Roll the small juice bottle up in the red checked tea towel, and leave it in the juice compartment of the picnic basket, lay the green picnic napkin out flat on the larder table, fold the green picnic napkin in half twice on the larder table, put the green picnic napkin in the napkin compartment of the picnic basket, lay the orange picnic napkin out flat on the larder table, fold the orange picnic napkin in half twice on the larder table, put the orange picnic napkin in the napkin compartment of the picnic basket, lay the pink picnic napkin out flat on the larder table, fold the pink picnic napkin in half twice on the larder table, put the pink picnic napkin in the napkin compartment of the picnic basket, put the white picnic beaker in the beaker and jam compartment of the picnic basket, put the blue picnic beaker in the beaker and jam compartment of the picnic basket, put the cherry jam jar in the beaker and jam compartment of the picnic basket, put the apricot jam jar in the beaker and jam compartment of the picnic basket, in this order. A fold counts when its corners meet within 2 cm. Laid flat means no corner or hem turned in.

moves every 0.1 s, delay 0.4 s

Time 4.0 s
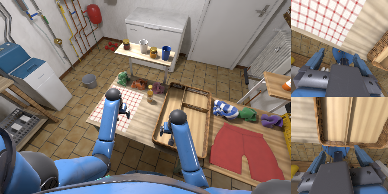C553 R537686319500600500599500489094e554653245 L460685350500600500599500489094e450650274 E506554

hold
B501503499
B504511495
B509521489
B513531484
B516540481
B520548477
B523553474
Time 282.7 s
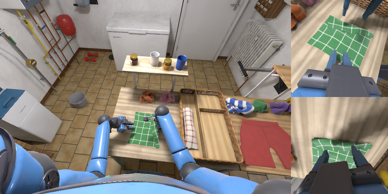C553 R520713346498600505524506403075e546649268 L480713347566574514519501402022e447652263 E506554

R491511510498503499500 L507510517501504499500
R494510506 L504510510501503499500
R497509503500501500500 L502509504
R499507500 L501506501
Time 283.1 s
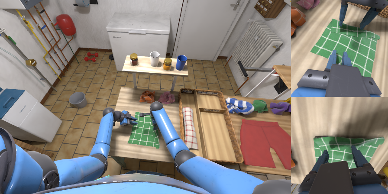C553 R516718352499600501518502402075e542645277 L484717356569572507511499401022e447650276 E506554

R500503500 L500504500
L500502500
R500500500
hold
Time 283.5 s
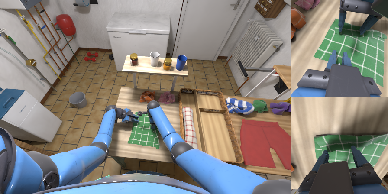C553 R513723355500600499514499401075e539641284 L487722362571570504506500400022e447647287 E506554

R500500500
hold
hold
hold
L499500499
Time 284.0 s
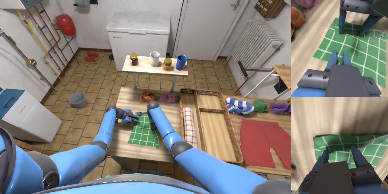C553 R513724355500600499514500401075e539641284 L487723362571571505506500400022e447647287 E506554

hold
L500501500
L500502500
L500503500
L500503500
L500503500
L500503500
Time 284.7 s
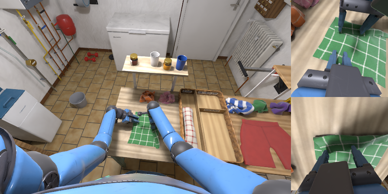C553 R513724355500600499514500401075e539641284 L486723362571571505506500400022e447647287 E506554

L500500500
hold
L500500500
hold
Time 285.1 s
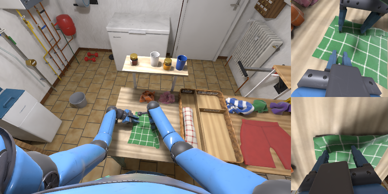C553 R513724355500600500514500401075e539641284 L486725362571570505506500400022e447646288 E506554

hold
hold
hold
R500502500
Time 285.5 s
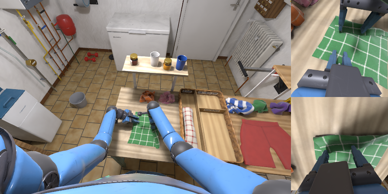C553 R513724355500600499514500401075e539641284 L486725362571571505506500400022e447646288 E506554

R500505500
R500504500
R500502500
R500501500
R500501500
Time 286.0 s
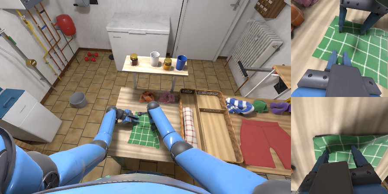C553 R513725355500600499514499401075e539641284 L486725362571571505506500400022e447646288 E506554

R500501500
R500501500
R500501500
R500501500
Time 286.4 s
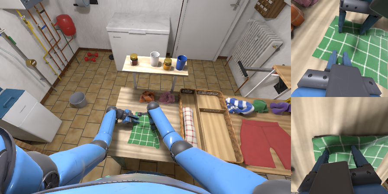C553 R513726355500600499514499401075e539641285 L486725362571571505506500400022e447646288 E506554

R500501499
R500501499
R500501500
hold
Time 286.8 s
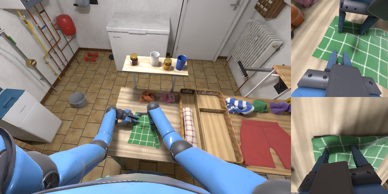C553 R513726355500600499514500401075e539641285 L486725362571571505506500400022e447646288 E506554

hold
L500501500
L500502499
hold
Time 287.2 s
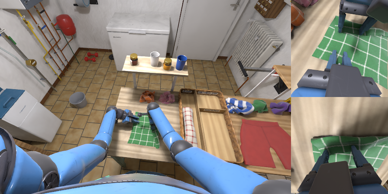C553 R513727355500600499514500401075e539641285 L486725362571571505506500400022e447646288 E506554

hold
R500501500
R500502500
R500502500
hold
R500501500
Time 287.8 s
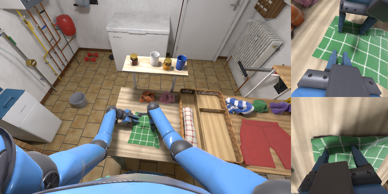C553 R513727355500600500514500401075e539641285 L486725362571570505506500400022e446646289 E506554

hold
R500501500
hold
R502501500
R504501500500501500500
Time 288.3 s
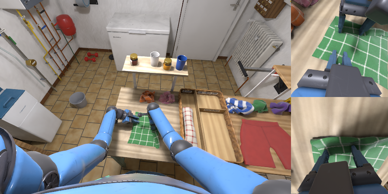C553 R513728355500600500514500401075e539640286 L486725362571570505506500400022e446646288 E506554

R507501500500502500500
R509502501500503500500
R511502501500503500500
R514501501500503500500
R515501501500504500500
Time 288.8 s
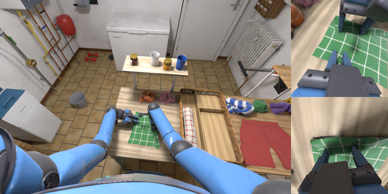C553 R514728355500600500513500401075e539641285 L486725362571570505506500400022e447646289 E506554

R514502501500504499500
R514502501500504499500
R515501501499504500500
R515501501499504500500
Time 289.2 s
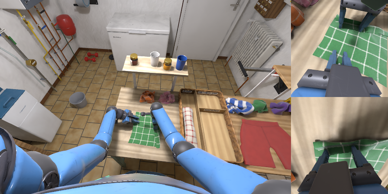C553 R519728356499600500509500400075e541641285 L486725362571570505506500400022e447646289 E506554

R514501501500504500500
R514502500500504500500
R515501500500504499500
R514501500500504499500
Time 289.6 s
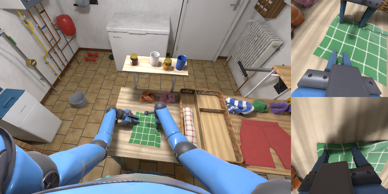C553 R525728357499600499502499400075e544642284 L487725362571570505506500400022e447646289 E506554

R513501500500504500500
R511501500499503500500
R509501500499502500500
R507501500500502499500
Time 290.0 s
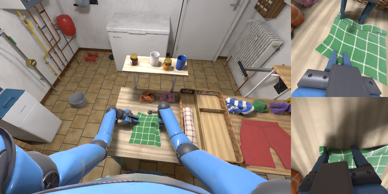C553 R530728357500600500497500400075e546643283 L486725362571570505506500400022e447646289 E506554

R504501500
hold
hold
hold
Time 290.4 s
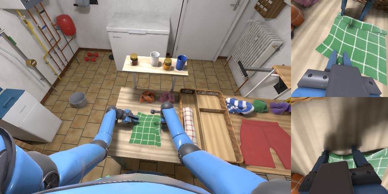C553 R535728357500600500492500400075e548644282 L486725362571570505506500400022e447646289 E506554

hold
R501500500499501500507
hold
R500496499
R500492498500501500500
R500489497
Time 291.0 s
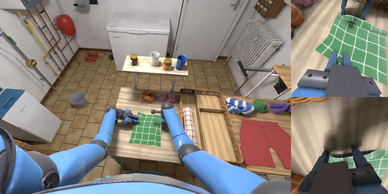C553 R535728357500600500492500400075e548644282 L486725362571570505506500400022e447646289 E506554

R499486496500502500500
R494487495
R489491493
R484495492499501500500
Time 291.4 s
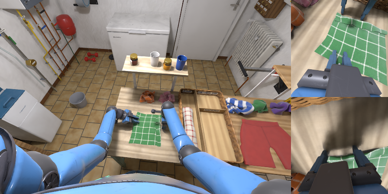C553 R535726356500600500491500400082e548644281 L486725362571570505506500400022e446646288 E506554

R480499491
R477501490500500500500
R476501490
R478501490
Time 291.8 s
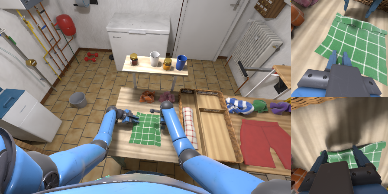C553 R532721353500600500489500401082e548646277 L486725362571570505506500400022e446646288 E506554

R481501491
R484503493
R487506495
R492508497
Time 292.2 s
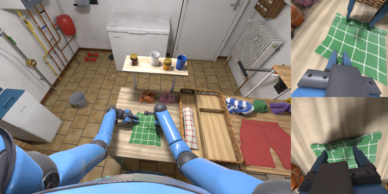C553 R521721348500600500488500401082e544647274 L486725362571570505506500400022e446646288 E506554

R496509499
R499508500
R500506500
R500503500
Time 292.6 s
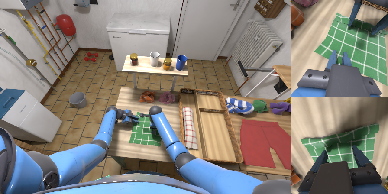C553 R515723346500600500488500401082e543647273 L486725362571570505506500400022e446646288 E506554

R500501500
hold
hold
hold
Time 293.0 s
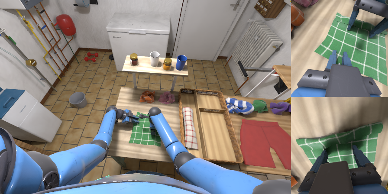C553 R515726346500600500488500401082e542646274 L486725362571570505506500400022e446646288 E506554

R500501501
hold
R500501501
hold
R500502501
R500503500
R500502500
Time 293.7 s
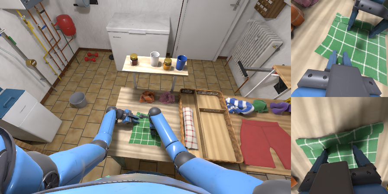C553 R515726346500600500488500401082e542646274 L486725362571570505506500400022e446646288 E506554

hold
hold
hold
R501500500
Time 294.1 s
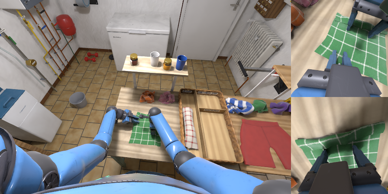C553 R515727346500600500488500401082e542646275 L486725362571570505506500400022e446646288 E506554

R502500500
R504501499
R506501499
R508500499
R509500499
R509499499
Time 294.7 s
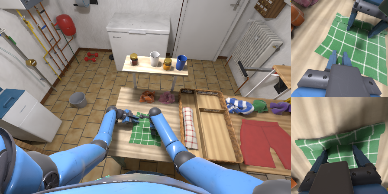C553 R515727346500600500488500401082e543646275 L486725362571570505506500400022e446646288 E506554

R508499499
R507498499
R507496499
R507495499
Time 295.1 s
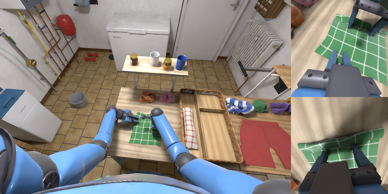C553 R518728346500600500488500401082e544647273 L486725362571570505506500400022e446646288 E506554

R507495500
R507496500
R507497500
R508497500
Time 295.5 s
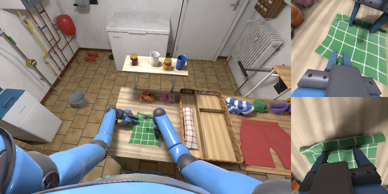C553 R522726345500600500488500401082e546648271 L486725362571570505506500400022e446646288 E506554

R509497500
R509498500
R509498500
R509499499
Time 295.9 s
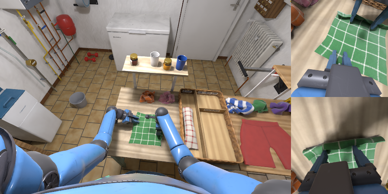C553 R525725345500600500488500401082e547648270 L486725362571570505506500400022e446646288 E506554

R509500498
R510500499
R511501499
R512501499
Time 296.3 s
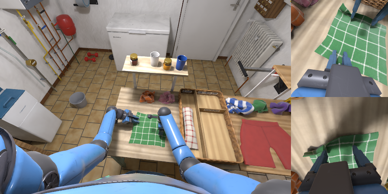C553 R530724345500600500488500401082e548649269 L486725362571570505506500400022e446646288 E506554

R512501499
R512501499
R512501499
R512499498500499500500
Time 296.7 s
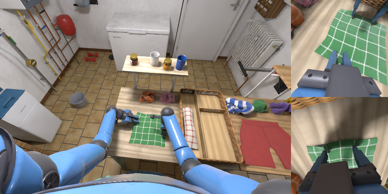C553 R534724344500600500488500401082e549649268 L486725362571570505506500400022e446646288 E506554

R512497496
R511491495500497500500
R510485494500494500500
R508482493500493500500
